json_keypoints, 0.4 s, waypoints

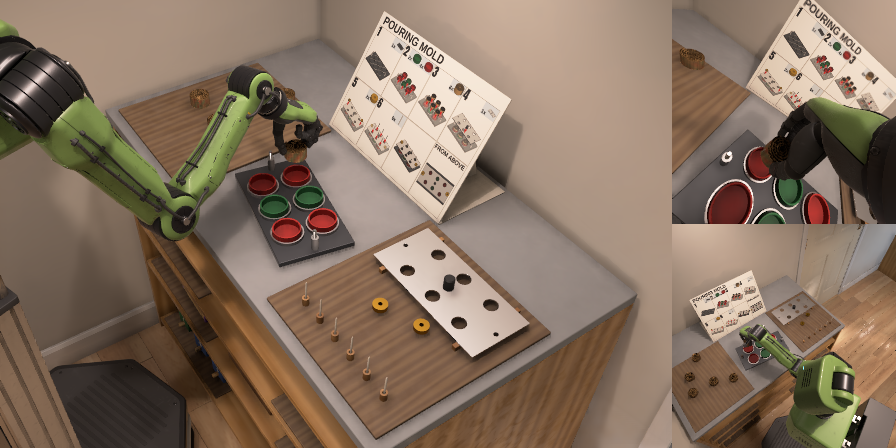R 563 -244 113, 0 0 -100, 95 -31 0, 42, tips 15 16 125, 24 73 125, 6 74 125, -10 42 56. Base. Camera -413 -1092 1120, 58 43 -69, 61 -79 1
{"arm": {"points": [562.8, -244.4, 232.9, 533.2, -234.6, 113.0, 592.2, -253.9, 112.9], "thumb": [15.4, 16.4, 124.5], "index": [24.1, 72.8, 125.3], "middle": [6.1, 74.0, 125.1], "ring": [-10.2, 42.3, 55.9]}, "base": [0.0, 0.0, 0.000]}

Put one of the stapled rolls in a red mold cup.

{"arm": {"points": [562.8, -244.3, 214.8, 540.0, -236.9, 94.8, 585.3, -251.5, 94.8], "thumb": [16.4, 34.6, 121.5], "index": [22.9, 63.5, 123.4], "middle": [6.0, 64.4, 122.4], "ring": [-10.2, 42.4, 55.8]}}
